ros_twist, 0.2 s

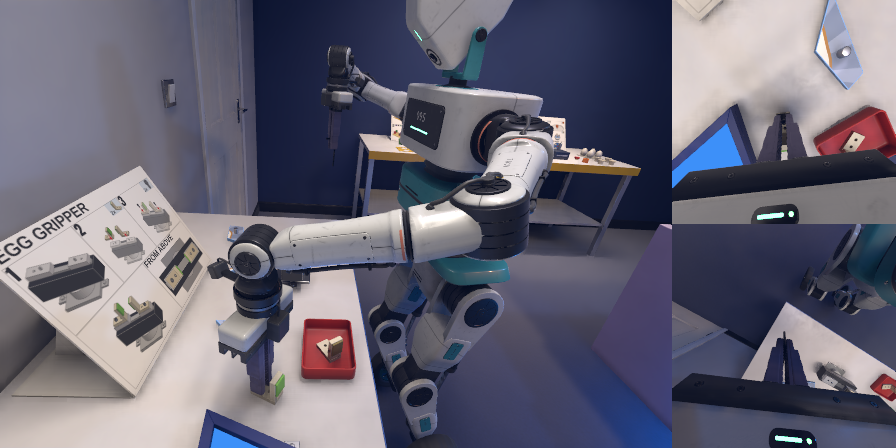R 306 -281 285, 1 0 -100, -25 97 0, 4. L 538 382 23, 0 0 -100, -57 -83 0, 9. Base. Camera 526 782 517, -21 -88 -43, -98 20 8

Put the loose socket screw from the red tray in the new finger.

right_twist: {linear: {x: 0.000, y: 0.000, z: 0.000}, angular: {x: 0.00, y: 0.00, z: 0.00}}
right_gripper: {position: 0.000}
left_twist: {linear: {x: 0.001, y: -0.001, z: -0.012}, angular: {x: 0.00, y: 0.00, z: 0.00}}
left_gripper: {position: 0.000}
cmd_vel: {linear: {x: 0.000, y: 0.000}, angular: {z: 0.00}}
